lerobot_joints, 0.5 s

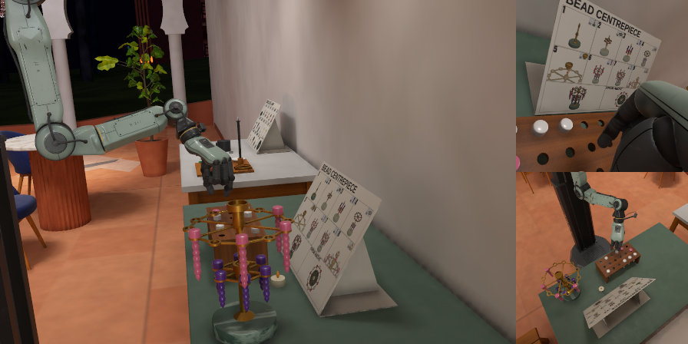R joints -12 -3 107 -33 -82 56, 532 -7 205, 2 -3 -100, 69 -72 3, 21, tips 19 28 148, 20 85 150, 8 52 89, -13 49 79. Torso joints 819. Camera 400 -1418 594, 17 96 -23, 98 -19 -5
{"j1.pos": -12.1, "j2.pos": -3.0, "j3.pos": 106.8, "j4.pos": -32.6, "j5.pos": -82.5, "j6.pos": 56.0, "grip.pos": 19, "thumb_x.pos": 19.3, "thumb_y.pos": 27.9, "thumb_z.pos": 148.5, "index_x.pos": 20.0, "index_y.pos": 84.5, "index_z.pos": 150.1, "middle_x.pos": 7.5, "middle_y.pos": 52.1, "middle_z.pos": 89.3, "ring_x.pos": -13.3, "ring_y.pos": 48.7, "ring_z.pos": 79.4, "t1.pos": 819.2}

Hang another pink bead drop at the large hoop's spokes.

{"j1.pos": -17.4, "j2.pos": -3.4, "j3.pos": 97.3, "j4.pos": -34.8, "j5.pos": -77.0, "j6.pos": 66.2, "grip.pos": 18, "thumb_x.pos": 19.4, "thumb_y.pos": 27.7, "thumb_z.pos": 148.5, "index_x.pos": 19.7, "index_y.pos": 84.6, "index_z.pos": 150.0, "middle_x.pos": 7.4, "middle_y.pos": 52.1, "middle_z.pos": 89.4, "ring_x.pos": -13.3, "ring_y.pos": 48.8, "ring_z.pos": 79.2, "t1.pos": 819.2}
